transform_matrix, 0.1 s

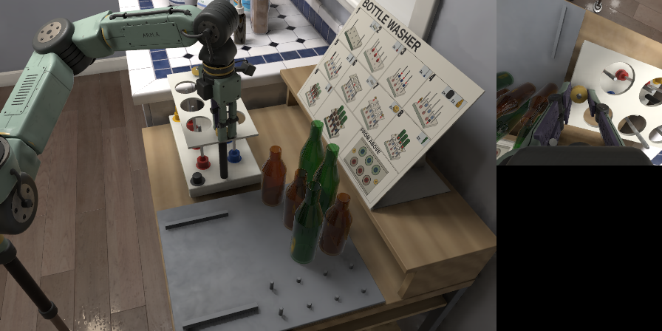R 669 140 995, 1 1 -100, -33 94 0, 27. Base. Camera 526 -566 1582, 20 68 -70, 96 -27 1
matrix: -0.942 -0.335 0.006 0.669 -0.335 0.942 0.006 0.140 -0.007 0.004 -1.000 0.995; gripper: 0.027
base: 0.000 0.000 0.000

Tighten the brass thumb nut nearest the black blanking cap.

matrix: -0.935 -0.355 0.001 0.667 -0.355 0.935 0.005 0.140 -0.003 0.005 -1.000 0.995; gripper: 0.022
